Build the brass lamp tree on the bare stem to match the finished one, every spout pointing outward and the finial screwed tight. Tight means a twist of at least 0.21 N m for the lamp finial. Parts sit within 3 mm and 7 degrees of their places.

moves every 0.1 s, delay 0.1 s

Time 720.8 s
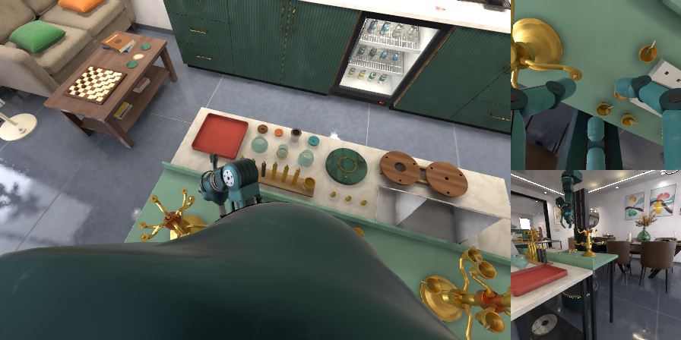C562 R475671313497600497594502466046t500468652i527515652m473516652e502645251

R548518505499516496500
R548519504499516497500
R548518504499516497500
R548517504499515497500
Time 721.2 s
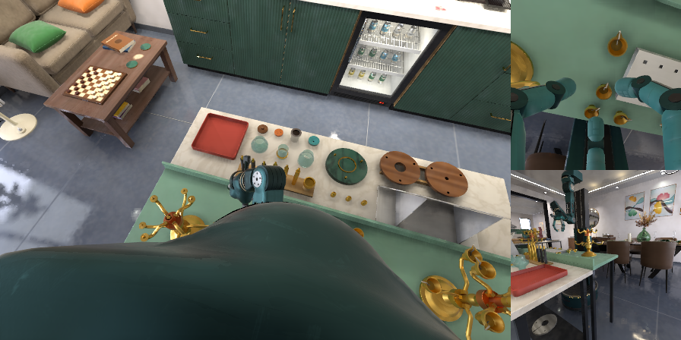C562 R495678315500600495584498446046t500468652i527516652m473516652e503645247

R547518503499515497500
R547519502500515497500
R548520499500515497500
R549519497501514497500
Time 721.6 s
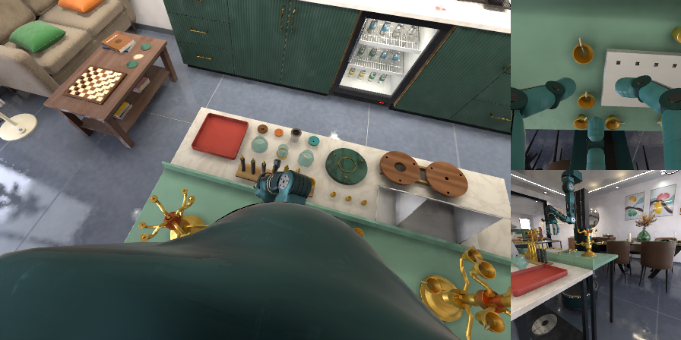C562 R514685316501600494570495429046t500468652i527516652m473516652e503645248

R549520497501514497500
R548522497501513497500
R547524496501513497500
R546525495502512498500
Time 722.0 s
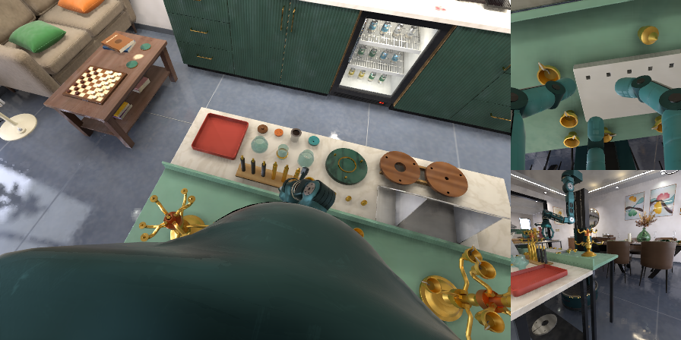C562 R534694314502600494554494416046t500468652i527515652m473516652e504645250

R544526495502511498500
R540527495502510499500
R534527495502509500500
R527527496503507500500
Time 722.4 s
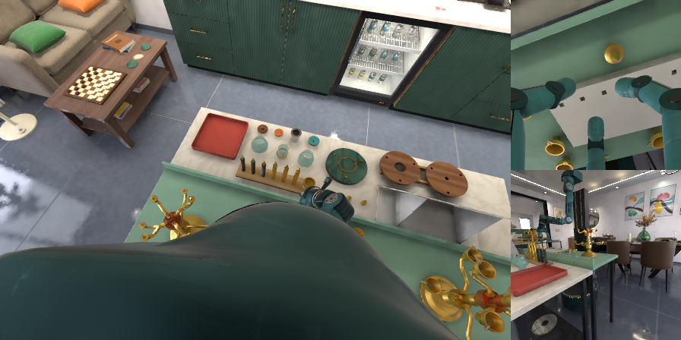C562 R552705312502600496540496408046t500468652i527515652m473516652e509645254

R517524497503505501500
R509522498502504501500
R503517499501502501500
R501513500
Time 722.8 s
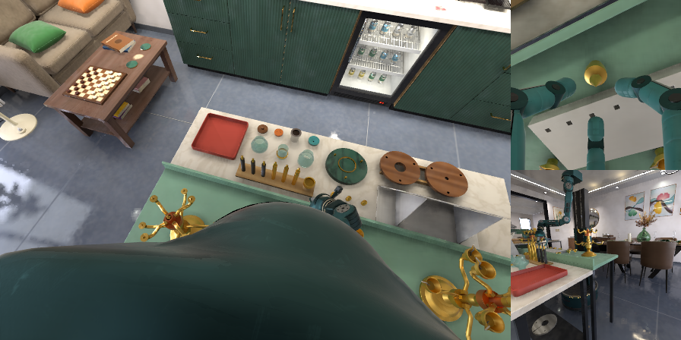C562 R560715311500600500532500405046t500468652i527515652m473516652e513644256

R500507500
hold
hold
hold
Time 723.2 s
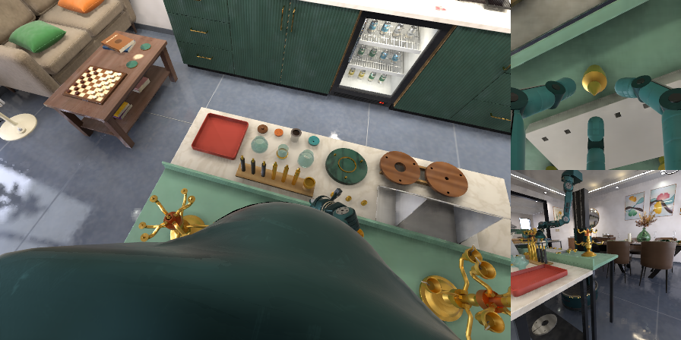C562 R560719311500600500532500405046t500468652i527515652m473516652e514644256

hold
R500503500
R500506501
R499509501
R499510501
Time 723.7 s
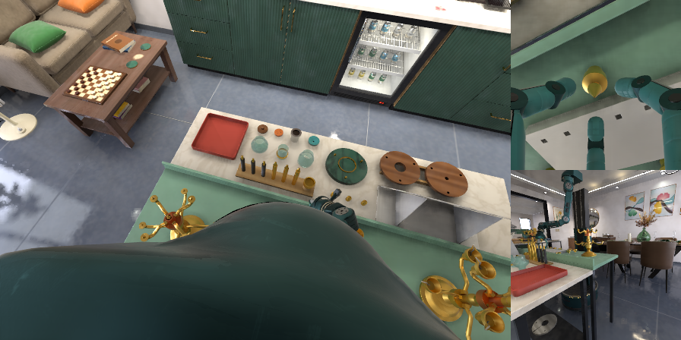C562 R560720311500600500532500405046t500468652i527515652m473516652e514644257

R499512501
R500513501
R500514500
R500513500
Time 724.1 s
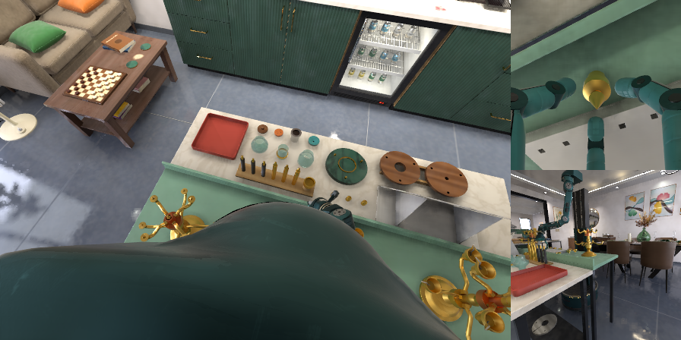C562 R560725311500600500532500405046t500468652i527515652m473516652e516643258

R500512500
R500510500
R500508500
R500506500
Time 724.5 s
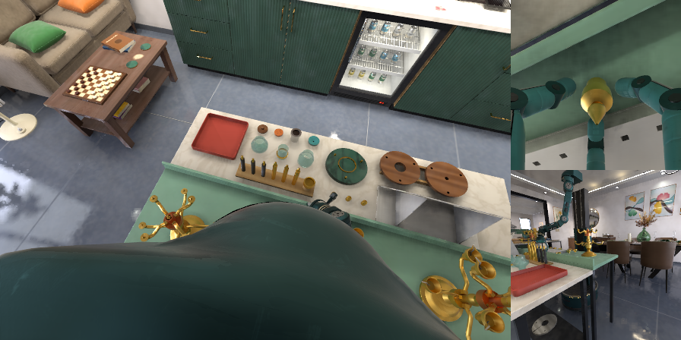C562 R560730311500600500532500405046t500468652i527515652m473516652e518643259

hold
hold
hold
R501500499t500504500i496498500m503498500
hold
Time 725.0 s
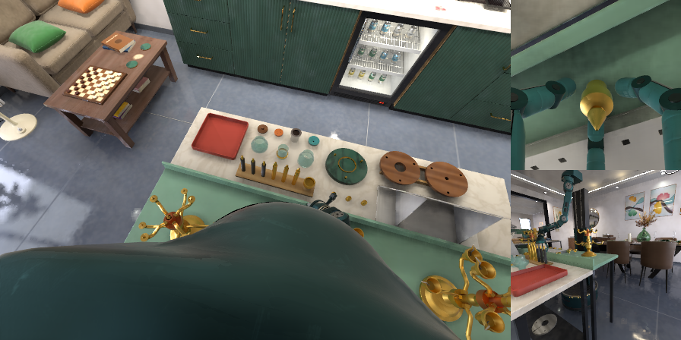C562 R560731311500600500532500405046t500469652i527515652m473516652e518643260

Rt500504500i496498500
Rt500504500i496498500m503498500
Rt500504500i496498500
Rt500504500i496498500m503498500
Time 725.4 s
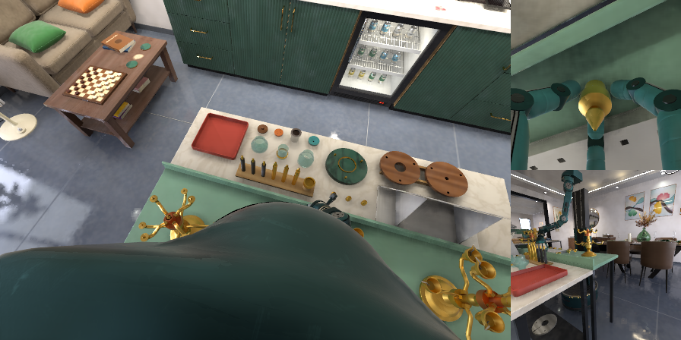C562 R560731311500600500532500405035t500474652i522513652m477513652e518643260

Rt500504500i496497500m503498500
Rt500499500i496497500
Rt500501500i499499499m499500500
Rt500507498i492495496m507496497
R500500500t500513495i484491491m515492493
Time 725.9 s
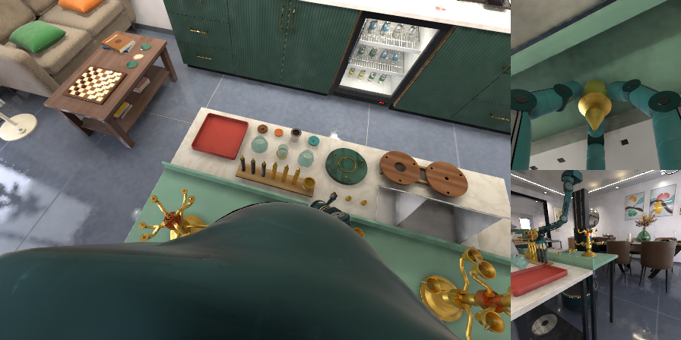C562 R560731311500600500532500405031t500476653i519511653m478512652e518643260

Rt500516492i479488488m520489489
Rt500513494i483490491m516491492
Rt500510496i486492493m513493494
hold
R500497500
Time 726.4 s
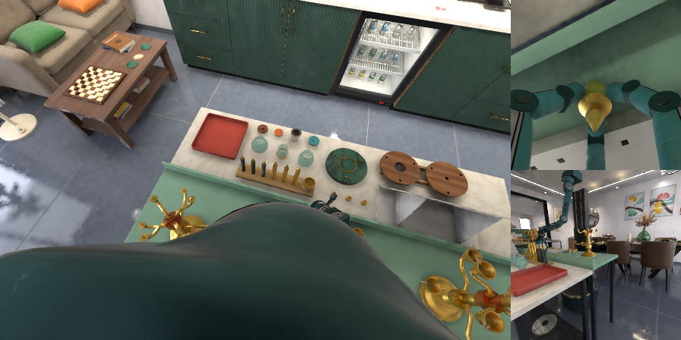C562 R560731311500600500532500405027t500478652i518510652m480511651e518643260

R500495499
R499492499
R499490498
R499488499
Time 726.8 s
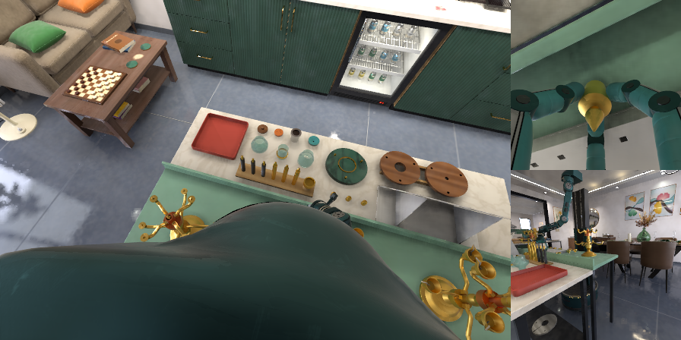C562 R560730311500600500532500405027t500478652i518510652m480511651e517643259

R500487499t500511495i485492493m514493494
R500488499t500513494i483491491m516491492
R500490500t500515493i481490490m518490491
Ri480489489m519490490
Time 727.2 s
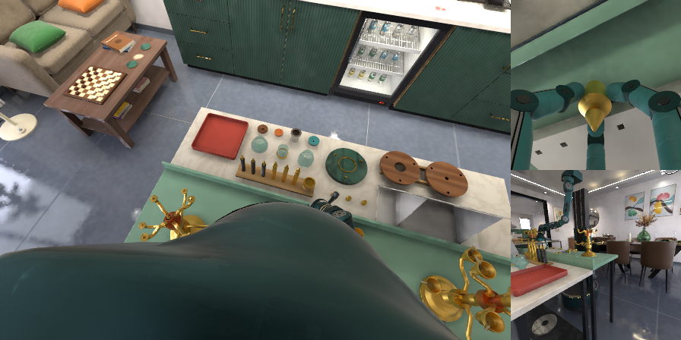C562 R560725310500600500532500405027t500478652i518510652m480511651e515644257

Rt500515493m519490490
Rm519490490
R500499500
R500498499
R499493498
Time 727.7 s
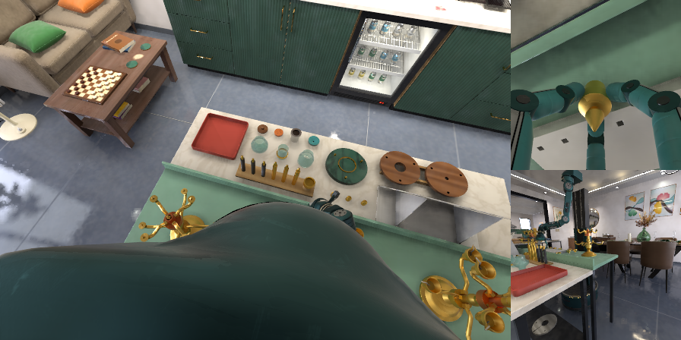C562 R560724310500600500532500405027t500478652i518510652m480511651e515644257

R497487497
R494482496499498499500
R489479495498496499500
R483476497498493499500
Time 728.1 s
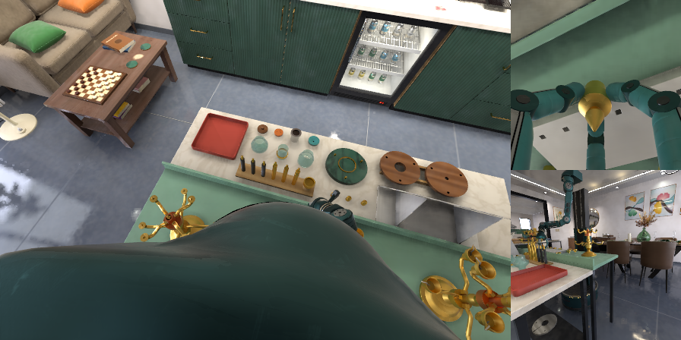C562 R558718309501600499533499406027t500478652i518510652m480511651e512644255

R476474499497491499500
R470472501497489500500
R466472503498488500500
R463474504498488501500
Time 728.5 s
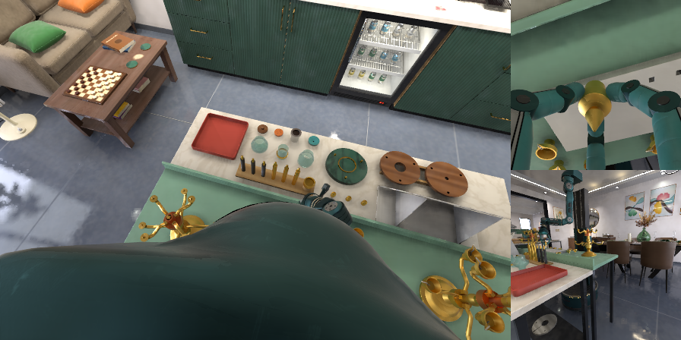C562 R546706309503600496548495412027t500478652i518510652m480511651e505645250

R462476504498488502500i481490490m519491491
R463478504499487502500i481490490m519491491
R463479503499486502500i481490490m519491491
R462479503499485503500i481490490m519491491
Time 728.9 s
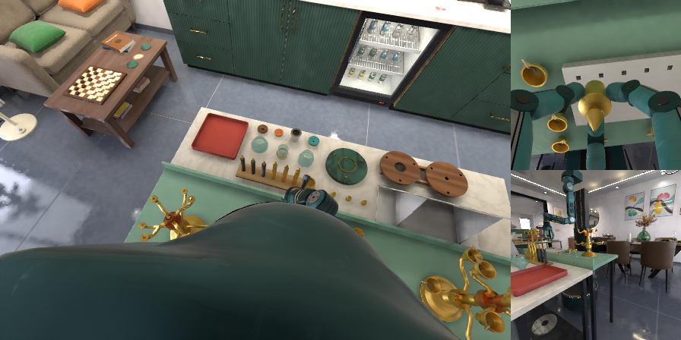C562 R532698310502600494561494421027t500478652i518510652m480511651e502645248

R461479502499485503500i481490490m519491491
R460480502500485503500i481490490m519491490
R460481502500485502500i481490490m519491490
R460482502500485502500i481490490m519491490
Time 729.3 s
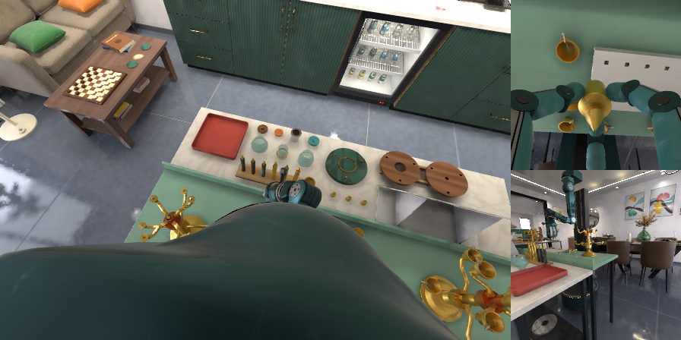C562 R516689311501600494577496436026t500478652i518510652m480511652e501645245

R461482502501485503500i481490490m519491490
R462482501501485503500i481490490m519491491
R463483501501485503500i481490490m519491491
R463484500501485502500i481490490m519491490
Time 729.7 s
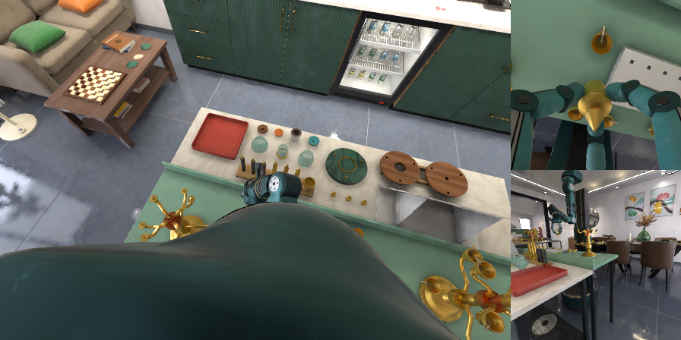C562 R500682311500600495589498454026t500478652i518510652m481511652e502645245

R463485499502485502500i481490490m519491490
R464484498502485503500t500516493i481490490m519491490
R466483497502485503500i481490490m519491490
R465483497502484503500i481490490m519491490
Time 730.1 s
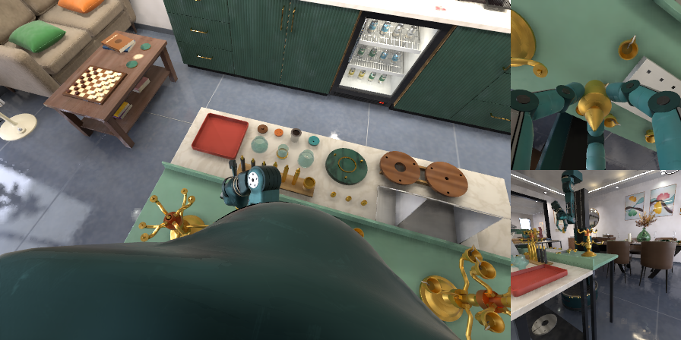C562 R483675311498600497597501477026t500478652i518510652m481511651e503645248

R464483497502485503500i481490490m519491490
R463484496502485503500i481490490m519491490
R462484496502485503500i481490490m519491490
R461485494502485503500i481490490m519491490
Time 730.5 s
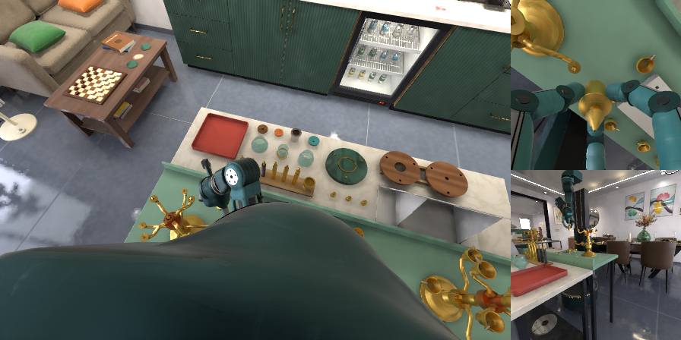C562 R470669309495600499600505497026t500478652i518510652m481511651e502645252

R460485494503485503500i481490490m519491490
R460485493503485502500i481490490m519492490
R459484492502486502500i481490490m519492490
R459486491501487502500i481490490m519492490
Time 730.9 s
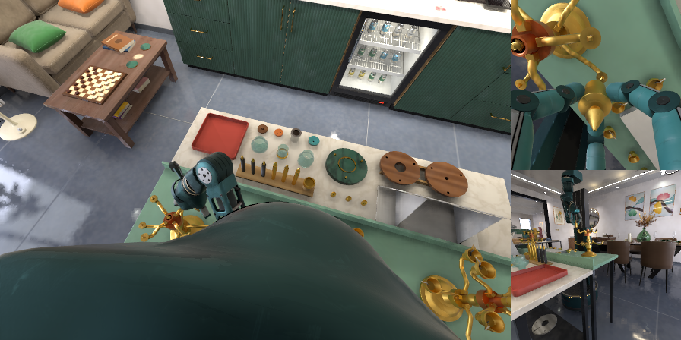C562 R453663307493600502598507518026t500478652i518510652m481511651e499644258

R458489491501487502500i481491490m519492490
R458493491501488500500i481491490m519492490
R460496491500489498500i481491490m519492490
R469504493499492495500i481491490m519492490
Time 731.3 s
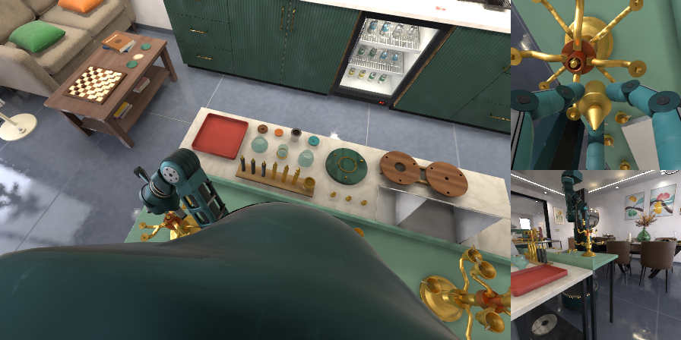C562 R436660303492600502593506535026t500478652i518510652m481511651e491642265

R480511495498495494500i481491490m519492490
R491514497498498495500i481491490m519492490
R498511499i481491490m519492490
R501506500500500500500t500516492i481491490m519492490
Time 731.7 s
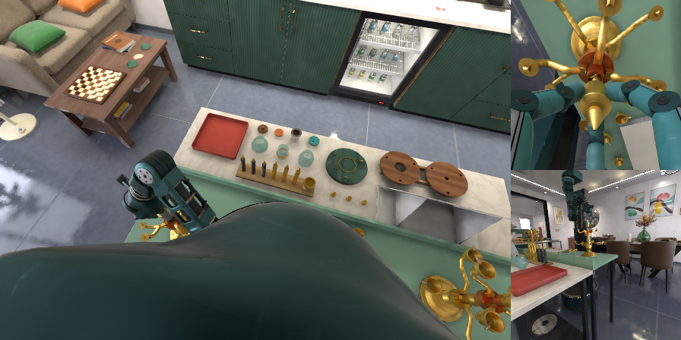C562 R429664301500600499591500541026t500478652i518510652m481511651e484640268

Ri481491490m519492490
Ri481491490m519492490
Ri481491490m519492490
Ri481491490m519492490
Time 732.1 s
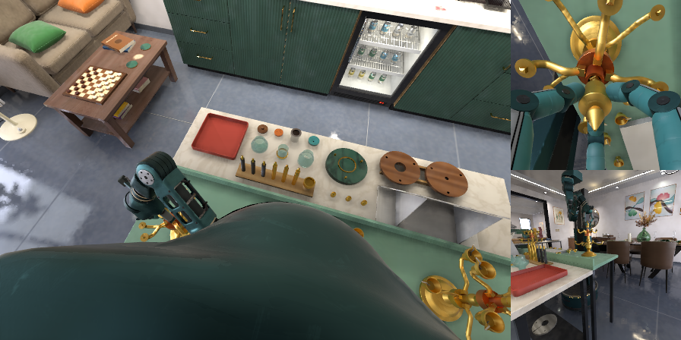C562 R429665301500600500591500541026t500478652i518510652m481511651e484641267

Ri481491490m519492490
R501499500i481491490m519492490
Ri481491490m519492490
Ri481491490m520492490
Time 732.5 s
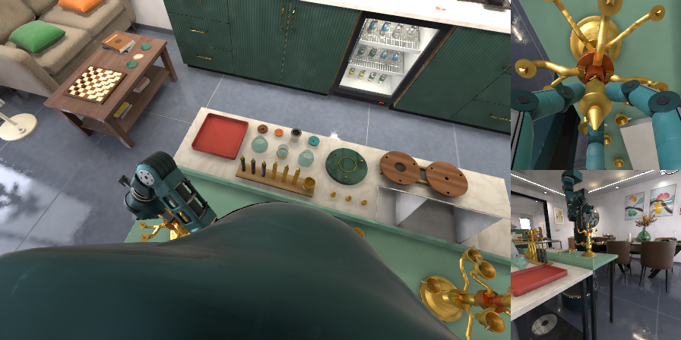C562 R429665301500600500591500541026t500478652i518510652m481511651e485641267

R500501500i481491490m520493490
R499502500i481491490m520493490
R500502499i481491490m520493490
R501502499i481491490m520493490
R501502499i481491490m520493490
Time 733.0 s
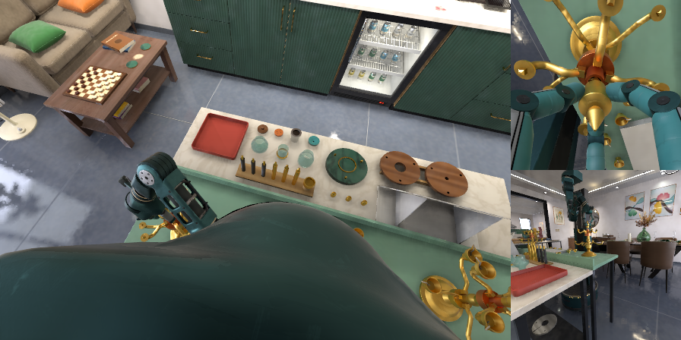C562 R429666301500600499591500541026t500478652i518510652m481511651e485641267

Ri481491490m520493490
R500500500i481491490m520493490
Ri481491490m520493490
Ri481491490m520493490
Ri481491490m520493490
Ri481491490m520493490
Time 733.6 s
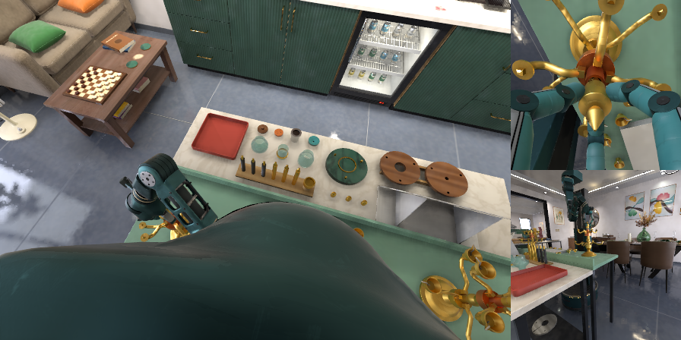C562 R429667301500600500591500541026t500478652i518510652m481511651e485641267

Ri481491490m520493490
Ri481491490m520493490
Ri481491490m520493490
Ri481491490m520493490
R500500499i481491490m520493490
R500501499i481491490m520493490
R500501500i481491490m520493490
R501502500i481491490m520493490
R501502500i481491490m520494490
R501503500i481491490m520494490
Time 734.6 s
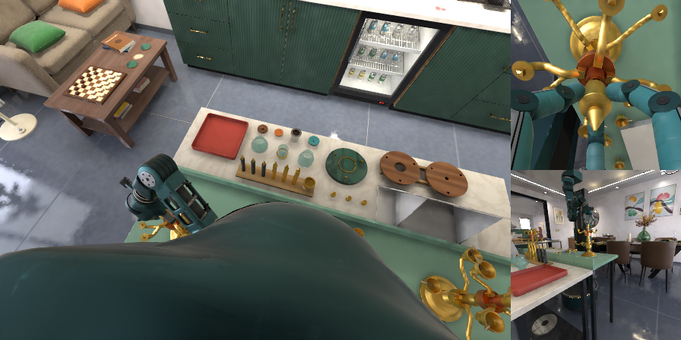C562 R429667301500600500591501541026t500478652i518510652m481511651e485641267

Ri481491491m520494490
Ri481491491m520494490
Ri481491490m520494490
Ri481491490m520494490
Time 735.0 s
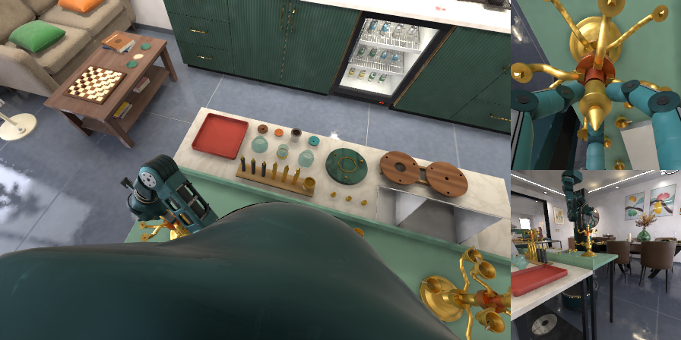C562 R429668301500600500591500541026t500478652i518510652m481511651e486641266

Ri481491490m520494490
Ri481491490m520494490
Ri481491490m520494490
Ri481491490m520494490
R502500498i481491490m520494490
Ri481491490m520494490
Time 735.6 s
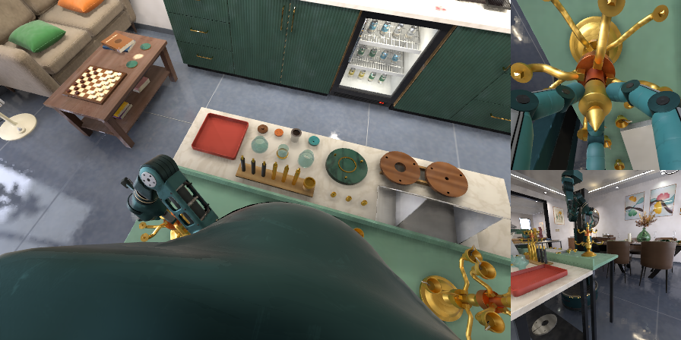C562 R429668301500600500591501541026t500478652i518510652m481511651e486641266

R502501498i481491490m520494490
Ri481491490m520494490
Ri481491490m520494490
Ri480491490m520495491
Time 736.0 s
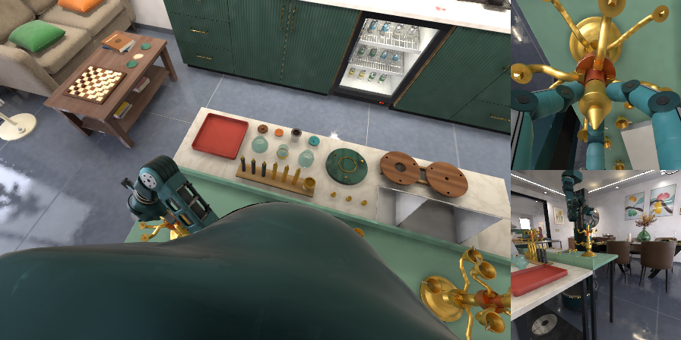C562 R429669301499600500591501541026t500478652i518510652m481511651e486641266

Ri480491490m520495491
Ri480491490m520495491
Ri480491490m520495491
Ri480491490m520495491
R501500499500503500500i480491490m520495491
R501500499500508500500i480491490m520495491
R501500499500512500500i480491490m520495491
R501500499499515500500i480491490m520495491
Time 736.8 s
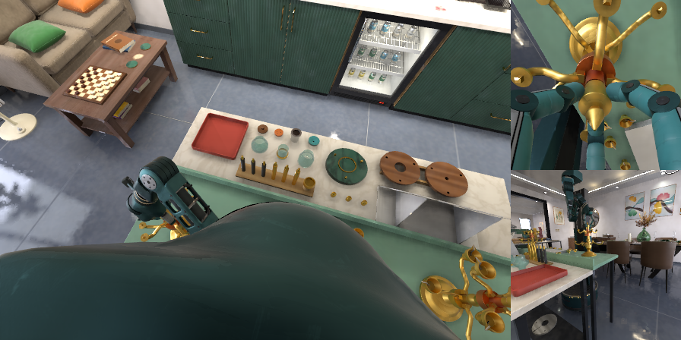C562 R429669301499600500594500534026t500478652i518510652m481511651e486641265

R501500499499517500500i480491490m520495491
R501500499500518500500i480491490m520495491
R501500499500519500500i480491490m520495491
R501500499500519500500i480491490m520495491
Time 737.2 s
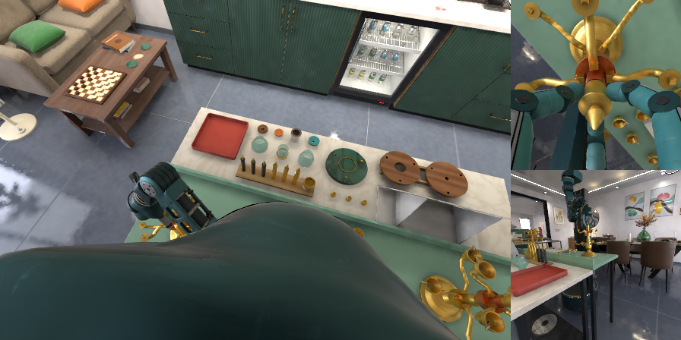C562 R429669301500600500599500511026t500478652i518510652m481511651e488642263

R501500499500519500500i480491490m520495491
R501500499500519500500i480490490m520495491
R501500499500519500500i480490490m520495491
R501500499500518500500i480490490m520495491
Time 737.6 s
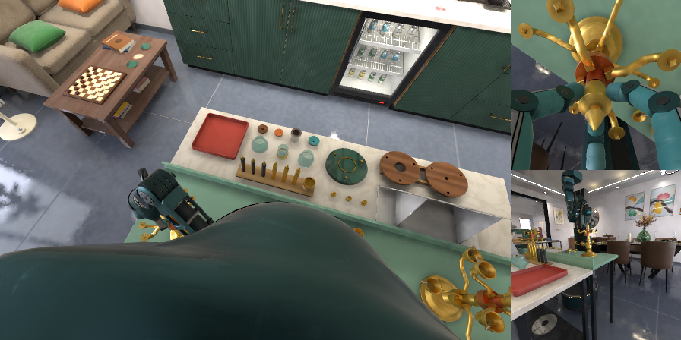C562 R429669301500600500599500484026t500478652i518510652m481511651e490643260

R501500499500516500500i480490490m520495491
R501500499500513500500i480490490m520495491
R501500499500510500500t501516492i480490490m520495491
R501500499500507500500i480490490m520495491
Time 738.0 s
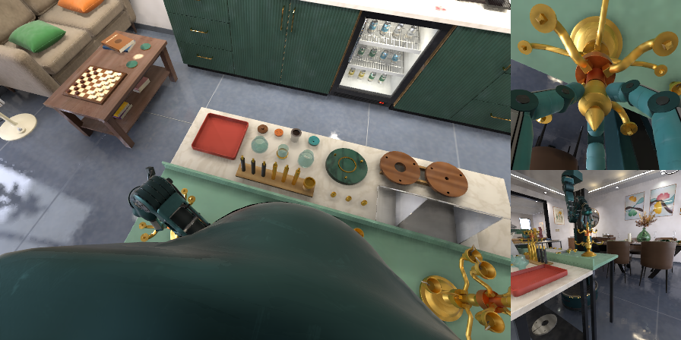C562 R429669301500600500593500464026t500478652i518510652m481511651e490643259

Ri480490490m520495491
Ri480490490m520495491
Ri480490490m520495491
Ri480490490m520495491
Ri480490490m520495491
Ri480490490m520495491
R501501499t500512495i485492493m515495494
Rt500504498i495497498m505499498
Rt500499500i501500500m499500500
Rt500499500
Rt500499500i501501500m499501500
